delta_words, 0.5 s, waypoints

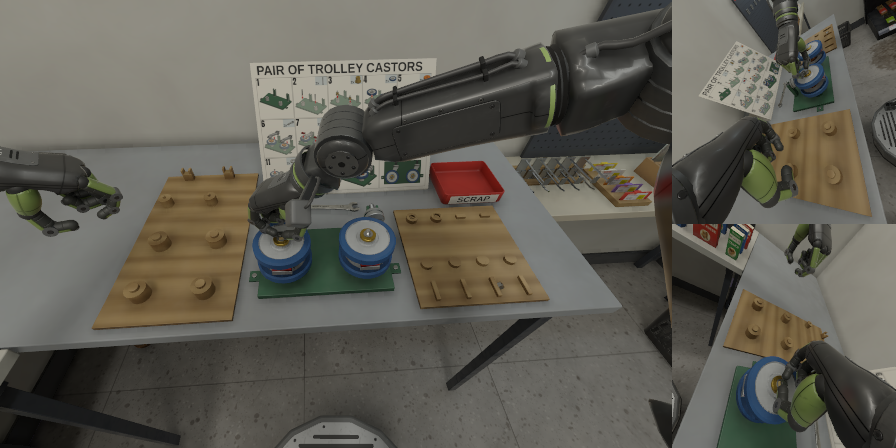R -93 379 311, 0 100 0, -95 0 31, 2, tips 18 34 106, 19 58 108, 6 44 63, -10 42 56, -22 41 51. L -367 322 288, 1 100 1, -83 1 -56, 13, tips 18 -27 106, 17 -67 107, 6 -44 75, -10 -40 66, -22 -39 59. Base. Head 0 48. Camera 489, 0 74 67, 100 0 0

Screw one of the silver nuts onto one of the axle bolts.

R right 1 down 1 cw 38 close 2t501505498i501493496m500500500r500500500l501499501 L right 1 tipaway 0 open 1t500500500i500500500m500500500r500500500l500500500 B500500500 E501499
